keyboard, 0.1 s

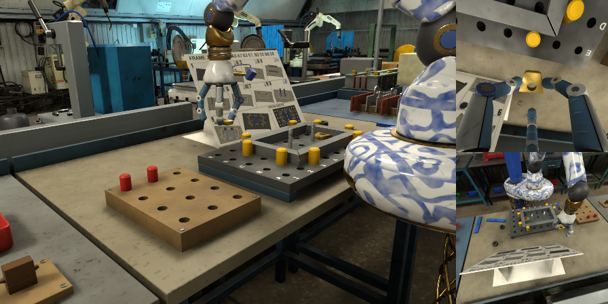R -21 191 933, 0 100 0, -89 0 -45, 58, tips 0 -27 147, 21 14 146, -50 29 147. Base. Camera 298, -1 29 96, 100 2 0

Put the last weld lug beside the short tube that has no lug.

> d4 s3 q3 x15
